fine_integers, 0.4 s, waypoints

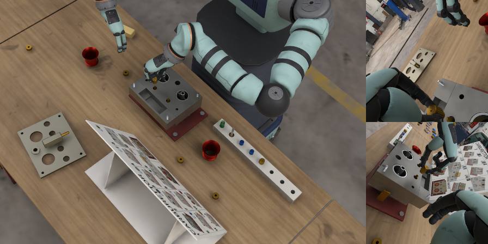R 476 -173 966, -1 1 -100, 36 93 0, 54, tips 13 6 105, 18 73 105, 3 72 105. L 478 1 949, 0 0 -100, -92 40 0, 4, tips 13 -27 104, 13 -50 105, 6 -38 53. Base. Camera 1048 630 2143, -38 -33 -86, -73 68 6
47570,-17274,96605,-5662,-30833,-61,5416,1284,570,10468,1775,7251,10547,305,7240,10488,47782,54,94886,-17248,26237,4,383,1307,-2736,10413,1313,-4979,10537,554,-3778,5257,0,0,0

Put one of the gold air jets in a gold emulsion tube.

47556,-17201,96631,-5662,-30834,-53,5436,1208,508,10464,1772,7290,10545,310,7226,10483,47782,54,94486,-17270,26210,-28,0,1400,-3965,10026,1513,-3786,10127,549,-3726,5318,34,-10,-4
